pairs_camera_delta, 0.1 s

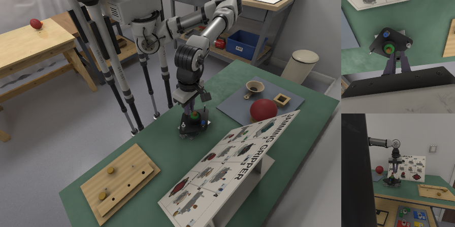R 72 -15 623, 10 63 77, -69 60 -41, 14. Base. Camera 618, -9 -63 -77

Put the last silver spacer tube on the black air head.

position x=+42 y=-32 z=+18 rotation rx=-0.1 ry=-0.2 rz=-0.3 grip=-6 | base forward=+0 left=+0 turn_left=+0.0
